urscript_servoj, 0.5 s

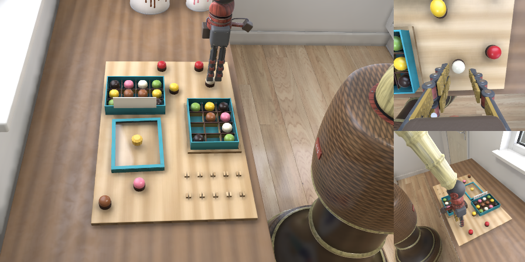R joints 29 25 32 96 0 27 -36, 497 -257 850, 0 0 -100, 11 -99 0, 38. Torso joints 259. Base. Camera 572 798 1722, -3 -68 -74, -100 -4 7
servoj([0.5050, 0.4351, 0.5595, 1.6790, 0.0023, 0.4633, -0.6219])
rq_move(182)
set_torso([0.259])
set_base([0.000, 0.000, 0.0000])

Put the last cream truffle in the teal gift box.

servoj([0.5016, 0.4407, 0.5634, 1.6773, 0.0007, 0.4554, -0.6171])
